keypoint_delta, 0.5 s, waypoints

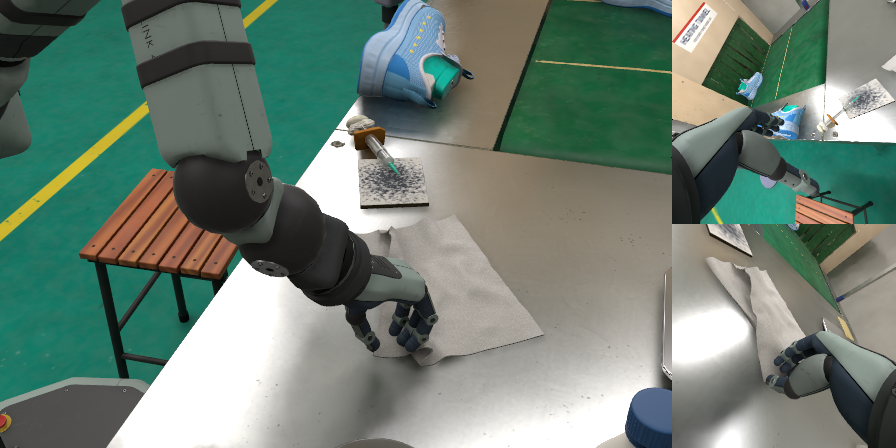R 24 521 540, 2 100 1, 87 -3 49, 14, tips 13 26 104, 18 53 105, 3 53 105, -11 54 102. L -108 307 941, 0 100 0, -90 0 -43, 81, tips 13 10 103, 18 -89 104, 3 -89 105, -11 -90 102. Camera 543, -3 58 81, 100 5 0

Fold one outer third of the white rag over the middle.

R502507501495501499503501503t500500500i500500500m500501500r500500500 L500500500500500500500500500
